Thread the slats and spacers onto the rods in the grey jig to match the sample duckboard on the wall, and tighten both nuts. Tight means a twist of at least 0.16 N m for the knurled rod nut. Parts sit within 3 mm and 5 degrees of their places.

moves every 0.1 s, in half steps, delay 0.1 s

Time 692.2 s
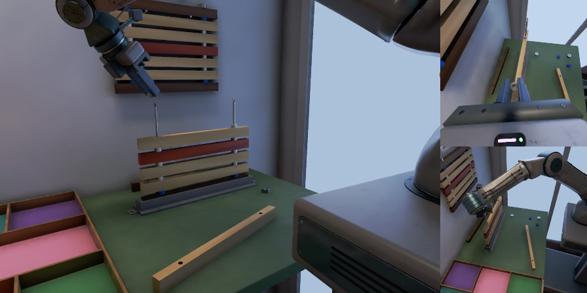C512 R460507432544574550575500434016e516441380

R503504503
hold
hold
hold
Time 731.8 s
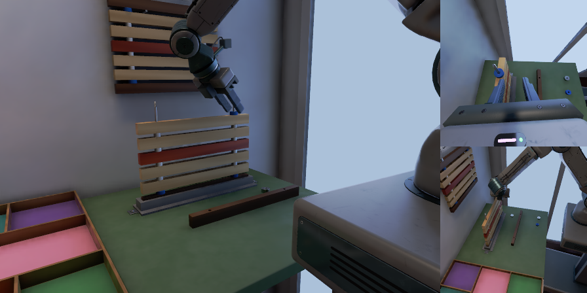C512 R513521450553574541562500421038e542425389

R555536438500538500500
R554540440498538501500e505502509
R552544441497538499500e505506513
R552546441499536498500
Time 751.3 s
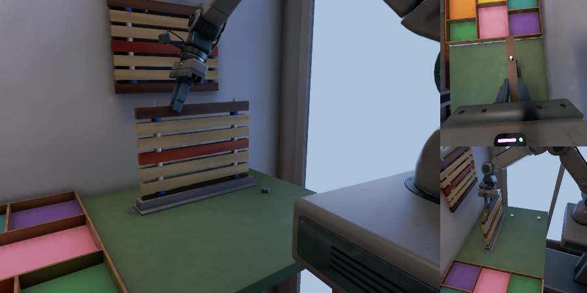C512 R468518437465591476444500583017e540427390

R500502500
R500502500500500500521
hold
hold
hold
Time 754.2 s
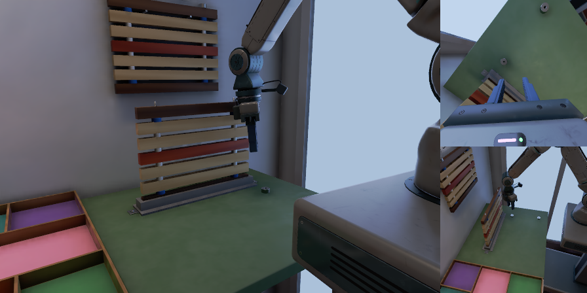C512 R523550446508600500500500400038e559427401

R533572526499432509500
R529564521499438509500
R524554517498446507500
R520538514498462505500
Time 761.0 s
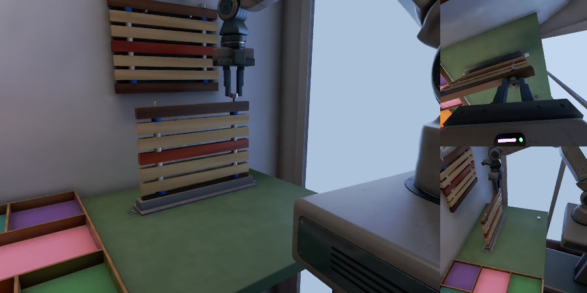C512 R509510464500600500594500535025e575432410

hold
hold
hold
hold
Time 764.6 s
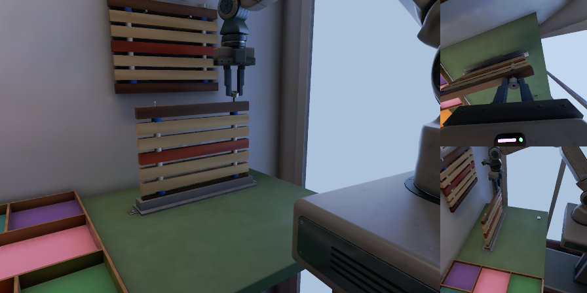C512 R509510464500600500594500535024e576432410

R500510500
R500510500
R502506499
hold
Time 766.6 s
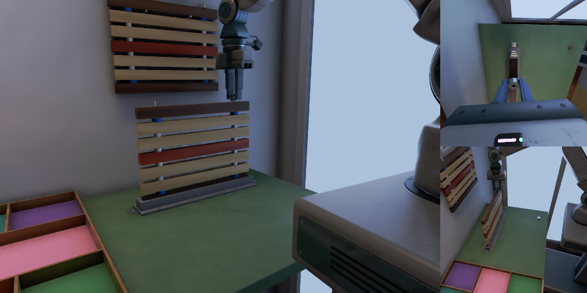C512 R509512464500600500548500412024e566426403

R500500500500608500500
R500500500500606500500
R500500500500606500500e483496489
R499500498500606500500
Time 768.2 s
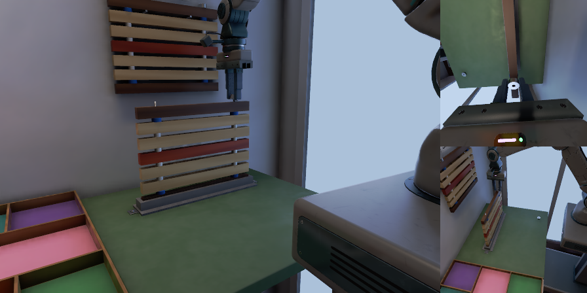C512 R509512464500600500469500595024e547424390

R500500500500608500500
R500500500500606500500e484502491
R500500500502606499500
R502500499502606499500
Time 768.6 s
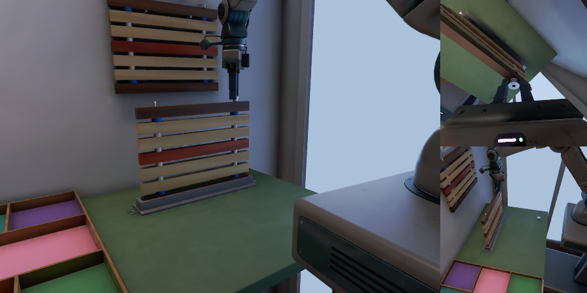C512 R509512464500600500539500592024e543424388

R502500499500600500500
R502500499500562500500
R500500500500522500500
hold
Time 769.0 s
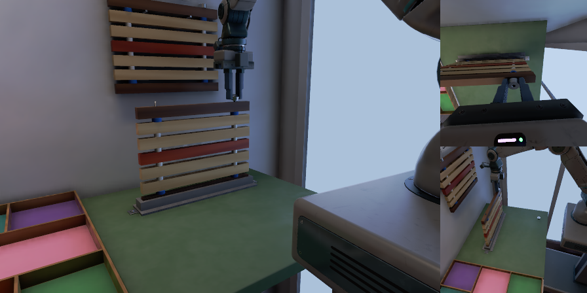C512 R509512464500600500583500556024e540425386

hold
R500500500500500500514
hold
hold
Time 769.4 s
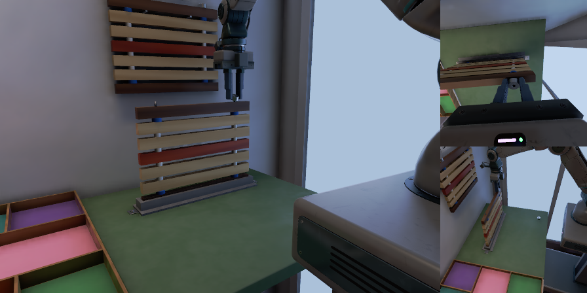C512 R509512464500600500583500555038e540425386

hold
hold
R501504502
R500506504500492500500
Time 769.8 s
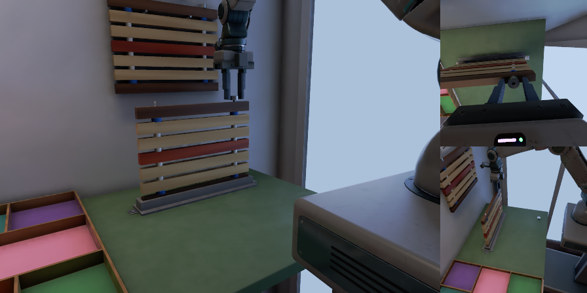C512 R509512464500600500583500556038e540425386

R500504504500456500500
R501500502500416500500
R500498500500396500500
R500498500500392500500
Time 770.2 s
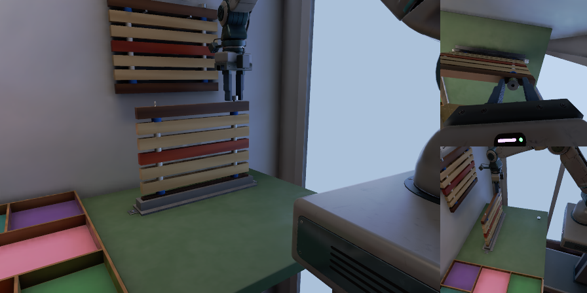C512 R509513465500600500553500585038e543425389

R500500500500392500500
R500500500500394500500
R500500500500394500500
R500500500498392501500
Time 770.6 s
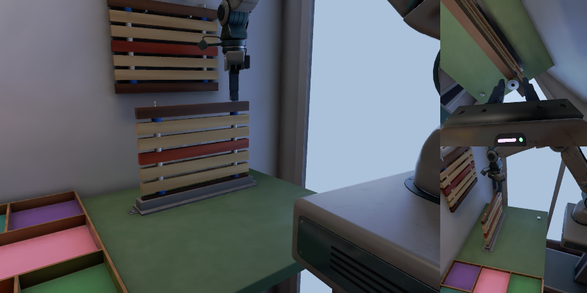C512 R508513465501600500475500597038e547424391

R500500500498392501500
R500500500500394500500
R500500500500394500500
R500500500500394500500e528502517
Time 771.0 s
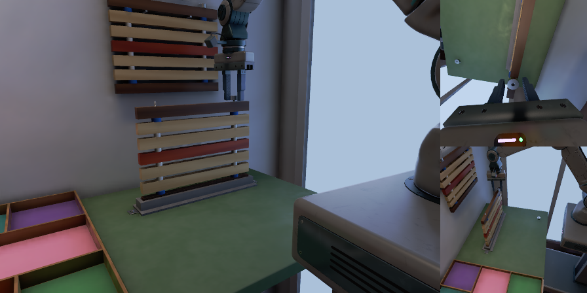C512 R508513464500600500412500548038e552424394

R501500502500394500500
R502500499500394500500
R499500498500392500500
R500500500500392500500
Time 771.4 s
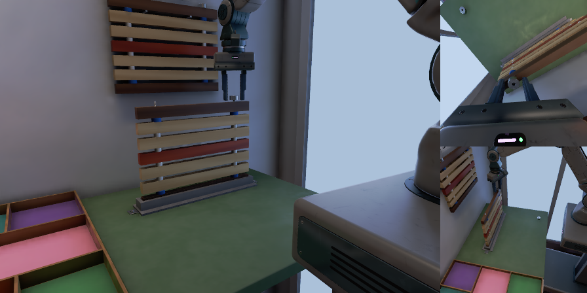C512 R508513464500600501408500461038e557424397

R501500502500394500500
R502500499500394500500
R501500497499392498500
R500500500499392498500
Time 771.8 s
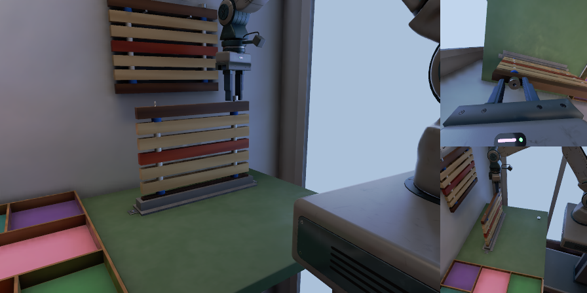C512 R509513464500600500456500410038e562425400

R499500503500394500500
R500500500500394500500
R500500500500394500500
R500500500500394500500e528512521
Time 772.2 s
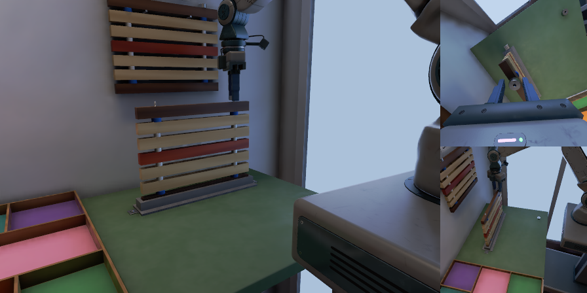C512 R509513464500600500534500406038e566427404

R500500500500392500500
R502500499500392500500
R500500500500394500500
R500500500500394500500
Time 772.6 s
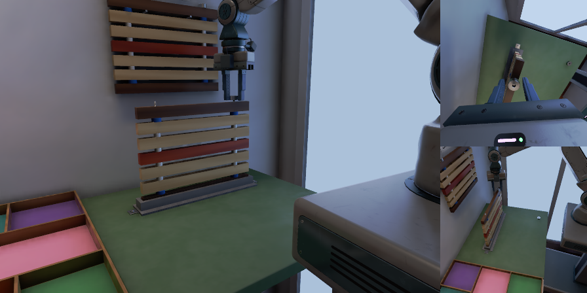C512 R509513464500600500595500470038e572430408

R500500500500394500500
R502500499500394500500
R500500500500392500500
R500500500500400500500
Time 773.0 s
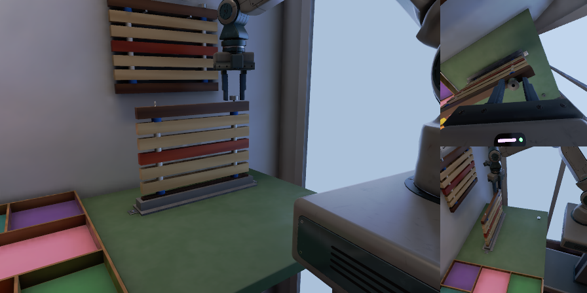C512 R509513465500600500588500548038e576433412

R500500500500438500500
R499500498500478500500
hold
hold
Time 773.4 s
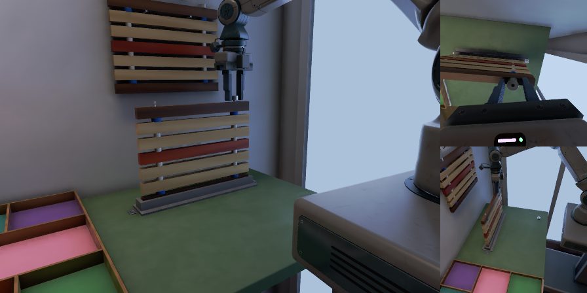C512 R509513464500600500571500570038e578435413

hold
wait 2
R500500500500500500462
hold
hold
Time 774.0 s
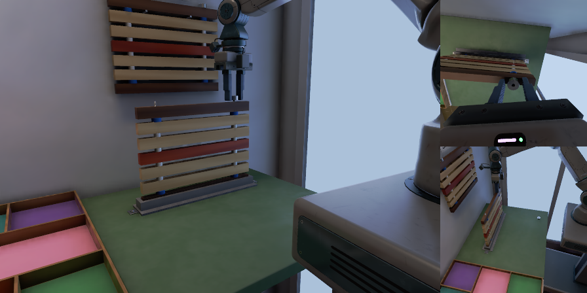C512 R509513464500600500571500570024e578435413

hold
R501500502500524500500
R503500501500568500500
R502500499500598500500e486486486
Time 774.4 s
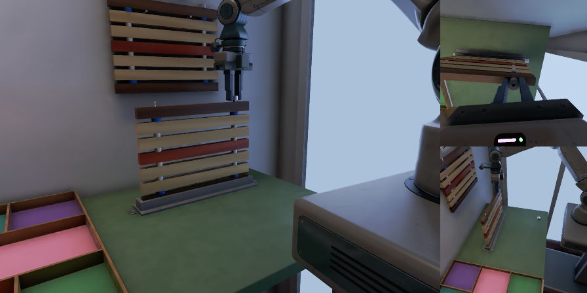C512 R509513464500600500580500559024e576433412

R502500499500606500500
R501500502500606500500
R501500502500608500500
R500498500500608500500
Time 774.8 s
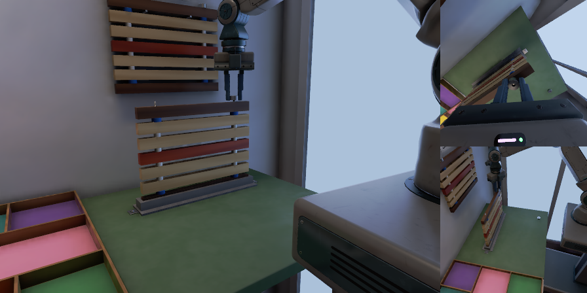C512 R509513464500600500599500484024e572430408

R502498499500606500500
R500498500500606500500
R501498502500608500500
R501498502500608500500
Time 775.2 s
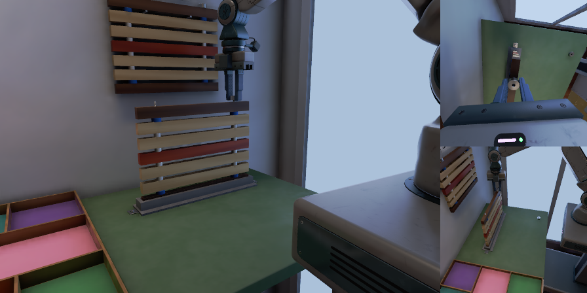C512 R509513464500600500557500418024e567427404

R503498501500606500500
R503498501500606500500
R503498501500608500500
R503498501500608500500
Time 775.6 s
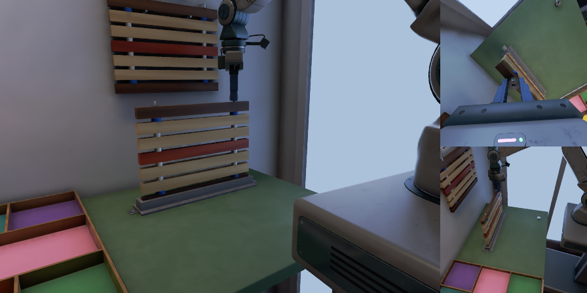C512 R509513464500600500470500405024e562425400

R503498501500606500500
R503498501500606500500e483498489
R503498501500608500500
R503498501500608500500
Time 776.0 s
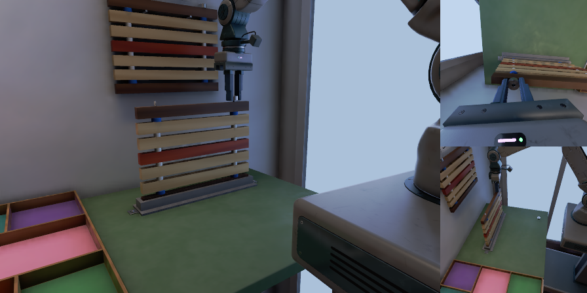C512 R508513464500600500410500456024e558424397

R501498502500608500500
R501498502500608500500
R501498502500606500500
R503498501500606500500
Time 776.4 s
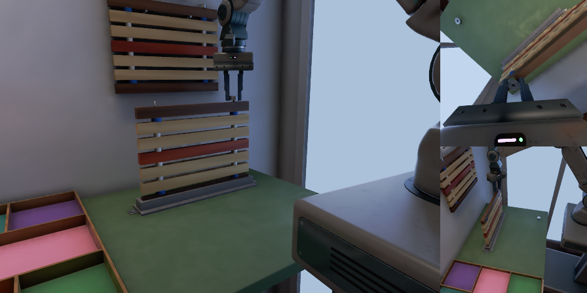C512 R508513464500600500406500535024e553424394

R503498501500608500500
R503498501500608500500
R503498501500606500500
R503498501500606500500
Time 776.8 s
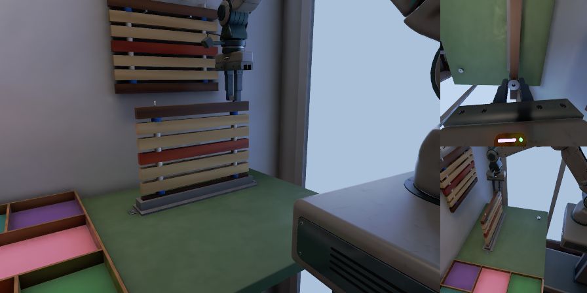C512 R508513465500600500461500592024e548424391

R503498501500608500500
R502498499500608500500
R502498499499606498500e483500489
R502498499499606498500
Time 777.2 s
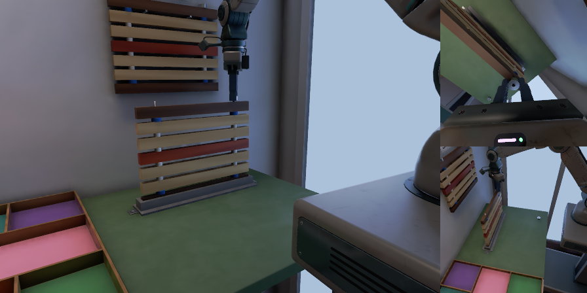C512 R508513465500600500539500592024e543425389

R503498501500608500500
R504498500500584500500
R503498501500540500500
R503498501
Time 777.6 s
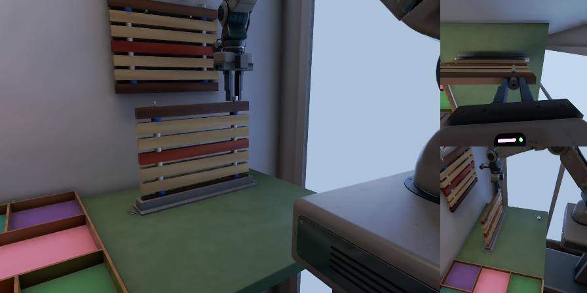C512 R509513465500600500583500555024e540425387

hold
hold
R502498499500500500515
hold
hold
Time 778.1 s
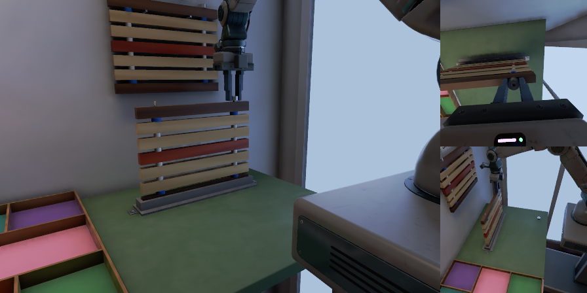C512 R509513465500600500584500555039e540425387

R500500500
R500500500500474500500
R500502500500432500500
R500502500500404500500
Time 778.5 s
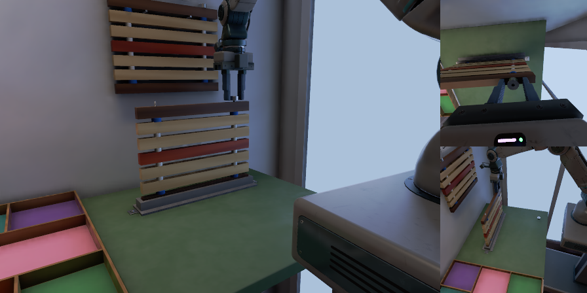C512 R509513465500600500575500566039e541425388

R500500500500394500500
R500500500500392500500
R500498500500392500500
R500498500500394500500
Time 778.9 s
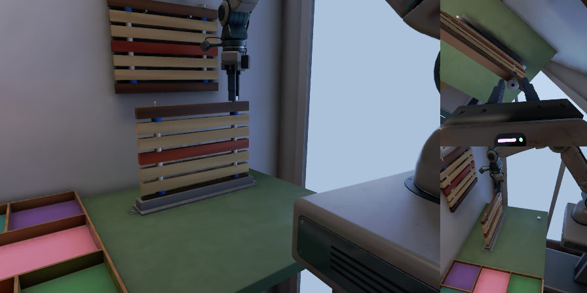C512 R509513465500600500495500600039e546424390

R500500500500394500500
R500502500500392500500
R500500500500392500500
R500500500500394500500
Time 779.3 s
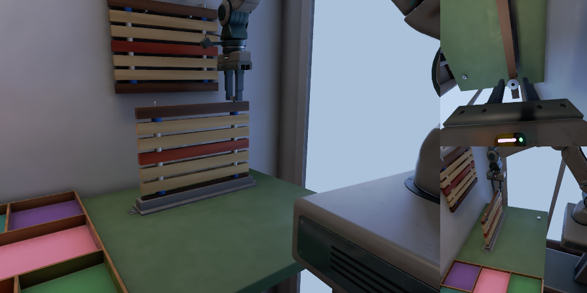C512 R508513465500600500431500572039e550424393

R500500500500394500500
R500500500500392500500
R500500500500392500500
R499500498499394498500e526506518
